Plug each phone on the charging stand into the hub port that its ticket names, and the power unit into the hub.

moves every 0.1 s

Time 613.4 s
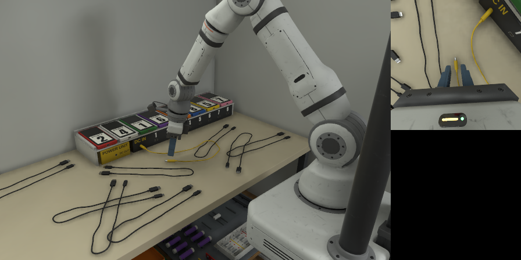C525 R480639501483598500500500600023e535508465

R501508500
R500503500
R500500500500500500500
hold
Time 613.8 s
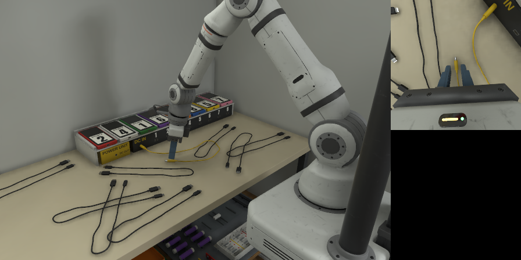C525 R480641501483599499500501600023e534509466

hold
R500500500
R499501500
R499503501
R500505501
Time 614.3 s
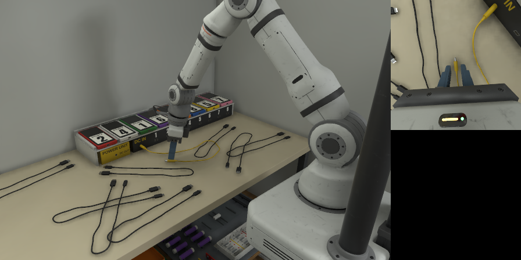C525 R480642501483599499500501600023e533510466

R500506501
R500506500
R499506500
R500506500500499500500
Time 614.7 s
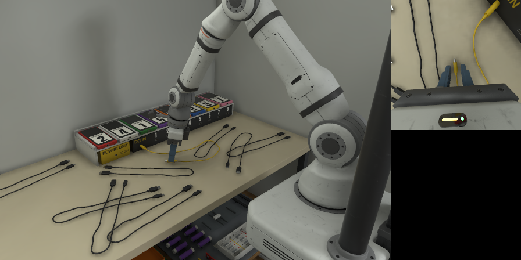C525 R480645501483599499500501600023e532511467

R500506500
R501506500
R500505500
R500503500
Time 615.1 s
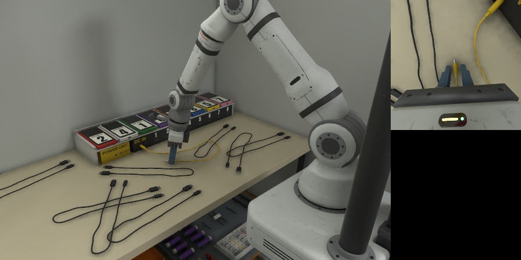C525 R480647501483599499499501600023e531513468

hold
hold
R500500499500500500477
hold
hold
